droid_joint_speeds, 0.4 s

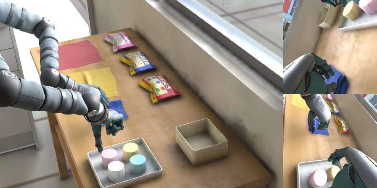R joints 89 85 -124 108 -69 26 130, 356 -288 99, 0 0 -100, 64 77 0, 68, tips 15 5 124, 23 88 125, 6 88 125, -10 40 66, -21 39 59. L joints 57 4 -108 97 7 -86 73, 386 -67 52, 26 30 -92, -86 50 -9, 15, tips 15 -32 124, 21 -62 125, 4 -62 126, -13 -62 122, -28 -64 109. Torso joints 810. Camera 111 -1394 940, 27 81 -52, 93 -35 -6

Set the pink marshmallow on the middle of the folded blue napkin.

[-0.11, -0.09, -0.02, -0.08, 0.12, -0.13, -0.13, 0.29, 0.000, 0.000, 0.000, 0.000, 0.000, 0.000, 0.000, 0.000, 0.000, 0.000, 0.000, 0.000, 0.000, 0.000, 0.000, -0.03, 0.05, 0.07, 0.02, 0.02, 0.02, 0.08, 0.72, 0.000, 0.019, 0.000, 0.000, -0.019, 0.000, 0.000, -0.020, 0.000, 0.000, -0.019, 0.000, -0.001, -0.020, 0.000, 0.000]
